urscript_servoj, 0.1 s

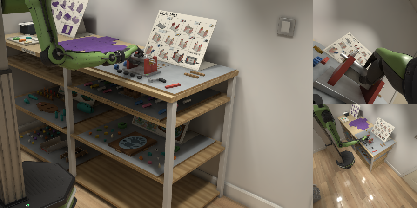R joints -6 22 90 6 16, 565 -287 89, 79 -4 -61, 61 10 79, 18, tips 15 24 125, 15 70 126, 6 43 74, -10 40 66. Torso joints 818. Base. Camera -697 -1829 652, 62 69 -38, 75 -66 3
servoj([-0.0993, 0.3775, 1.5672, 0.0980, 0.2708])
rq_move(208)
set_thumb([0.015, 0.024, 0.125])
set_index([0.015, 0.070, 0.126])
set_middle([0.006, 0.043, 0.074])
set_ring([-0.010, 0.040, 0.066])
set_torso([0.818])
set_base([0.000, 0.000, 0.0000])

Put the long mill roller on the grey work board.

rq_move(226)
set_thumb([0.015, 0.029, 0.125])
set_index([0.015, 0.064, 0.126])
set_middle([0.006, 0.044, 0.074])
set_base([0.000, 0.000, -0.0005])
